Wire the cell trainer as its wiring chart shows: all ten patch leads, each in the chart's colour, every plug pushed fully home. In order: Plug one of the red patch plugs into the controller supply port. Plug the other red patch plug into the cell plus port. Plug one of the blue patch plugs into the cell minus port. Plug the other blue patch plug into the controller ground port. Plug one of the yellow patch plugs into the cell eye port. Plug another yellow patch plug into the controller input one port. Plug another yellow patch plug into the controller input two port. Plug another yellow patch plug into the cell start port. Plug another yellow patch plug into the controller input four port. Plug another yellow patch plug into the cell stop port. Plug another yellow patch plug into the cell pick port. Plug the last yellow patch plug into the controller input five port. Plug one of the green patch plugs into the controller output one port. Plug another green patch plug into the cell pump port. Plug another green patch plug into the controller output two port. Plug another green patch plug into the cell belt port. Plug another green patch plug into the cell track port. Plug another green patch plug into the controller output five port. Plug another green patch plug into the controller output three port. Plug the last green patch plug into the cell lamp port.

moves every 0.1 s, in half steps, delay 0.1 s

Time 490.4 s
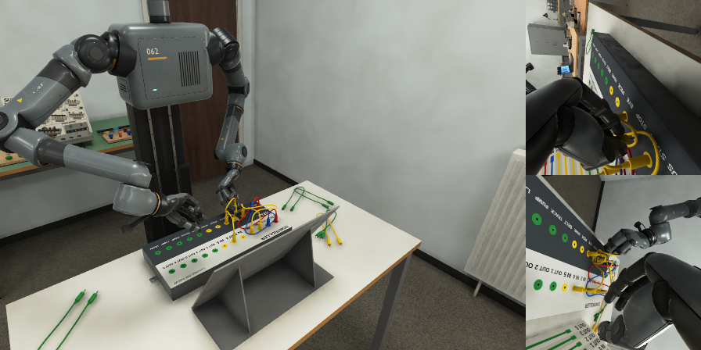C528 R454639438575567498501501600024t517527623i525567625m506567625r487540567e344569433 L475666503544574449579496562005t517466624i524445624m506444625r487458558e473577611

L501490498503500502500
L499480497508500502500
L500472496511500502500
L500466493513500501500
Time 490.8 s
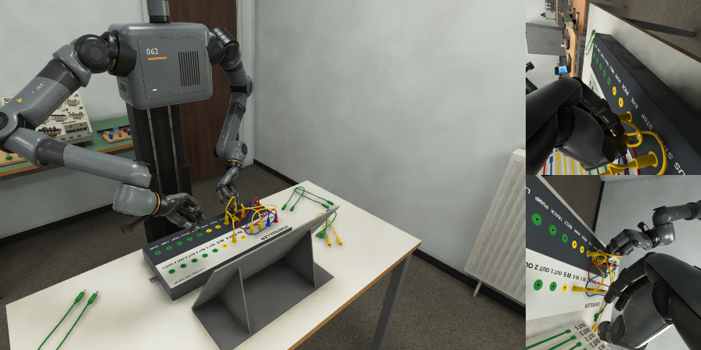C528 R454639438575566498501501600024t517527623i525567625m506567625r487540567e344569433 L475663502543576452579495561004t517466624i524445624m506444625r487458558e476576611

L501464491513500501500
L502468489512502503500
L503468488
L506468487
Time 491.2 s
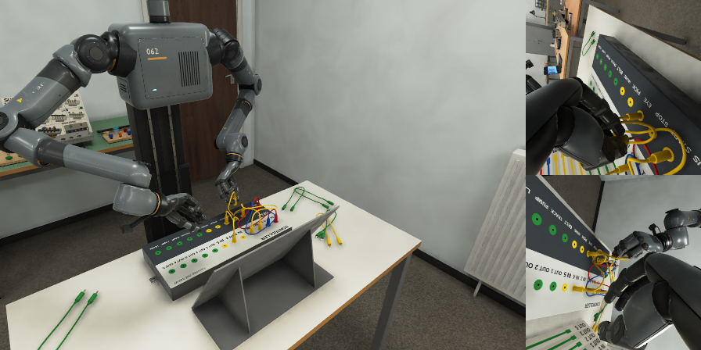C528 R454639438575566498501501600024t517527623i525567625m506567625r487540567e344569433 L475655500541581459579490560004t517466624i524445624m506444625r487458558e486574610

L508470484
L510474480
L515486476
L518500474
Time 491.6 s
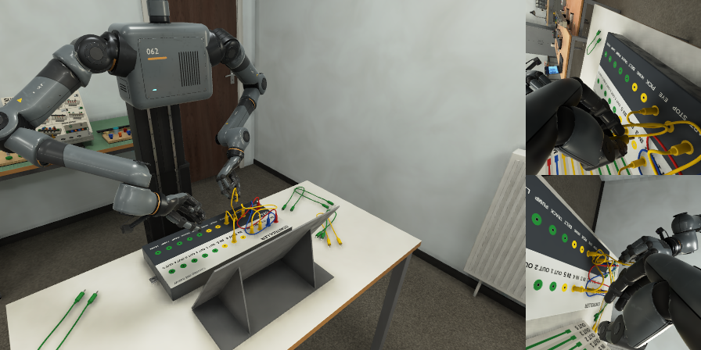C528 R454639438575566498501501600024t517527623i525567625m506567625r487540567e344569433 L477649497541581459579490560004t517466624i524445624m506444625r487458558e491573608

L520508472
L518512474
L513518482
L507528493
